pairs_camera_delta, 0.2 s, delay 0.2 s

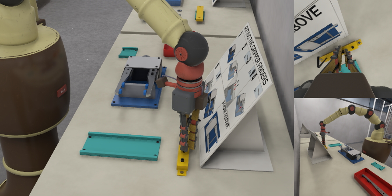R 106 123 1068, 1 86 50, -52 43 -74, 8. Base. Camera 691, -1 -86 -50

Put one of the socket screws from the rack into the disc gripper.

position x=+1 y=-11 z=-6 rotation rx=-0.1 ry=+0.0 rz=+0.0 grip=-1 | base forward=+0 left=+0 turn_left=+0.0
